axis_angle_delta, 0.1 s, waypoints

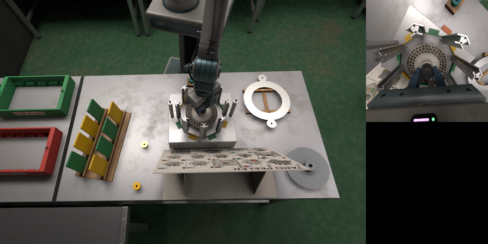R 524 227 139, 0 0 -100, -84 54 0, 31. Base. Camera 917 293 848, -40 -15 -90, -30 95 -3

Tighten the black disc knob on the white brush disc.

position: 0.0 0.0 -0.2; rotation: 0.00 0.00 -1.00 10.3; gripper: 1.7
base: 0.0 0.0 0.0
